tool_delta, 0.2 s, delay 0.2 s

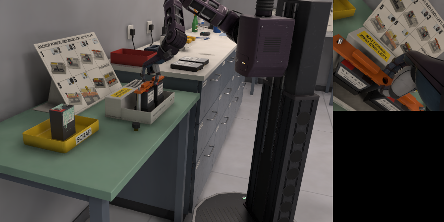R -51 360 1275, 0 100 0, -95 0 32, 24, tips 13 20 105, 20 57 105, 5 57 105, -8 35 47, -18 35 43. Base. Camera 484, 1 35 94, 100 -4 0

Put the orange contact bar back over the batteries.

R504499467500500498519t500491500i500510500m500511500r500499505l500498504 B500500500
